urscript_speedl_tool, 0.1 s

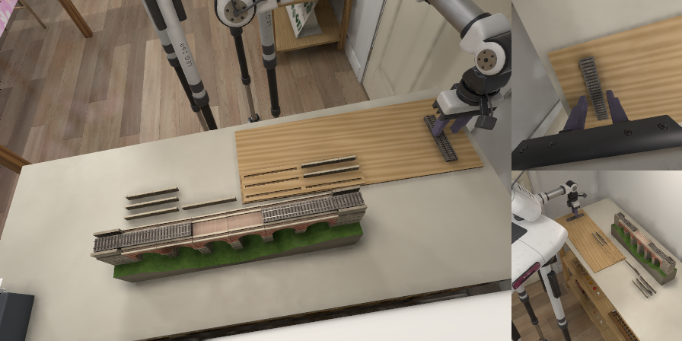R 401 619 424, 1 100 0, -99 1 -10, 35. Base. Camera 670, -10 87 48, 99 12 0

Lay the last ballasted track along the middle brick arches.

speedl(in_tool([-0.001, -0.001, 0.007, 0.00, 0.00, 0.00]), a=5)
rq_move(174)
set_base([0.000, 0.000, 0.00])
